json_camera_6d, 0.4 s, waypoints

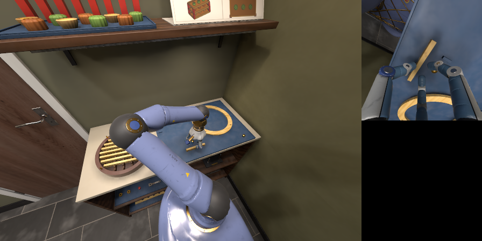R 91 139 731, 0 69 73, -35 -68 64, 28, tips 0 -22 146, 19 11 147, -19 11 146. Base. Camera 1531, 0 -69 -73
{"arm": {"position": [0.091, 0.139, 0.731], "rotation": [-0.938, 0.249, -0.240, -0.346, -0.682, 0.644], "gripper": 0.028, "thumb": [0.000, -0.022, 0.146], "index": [0.019, 0.011, 0.147], "middle": [-0.019, 0.011, 0.146]}, "base": [0.000, 0.000, 0.000]}

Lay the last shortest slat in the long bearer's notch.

{"arm": {"position": [0.092, 0.156, 0.748], "rotation": [-0.935, 0.261, -0.239, -0.354, -0.678, 0.644], "gripper": 0.028, "thumb": [0.000, -0.022, 0.147], "index": [0.019, 0.011, 0.147], "middle": [-0.019, 0.011, 0.146]}, "base": [0.000, 0.000, 0.000]}
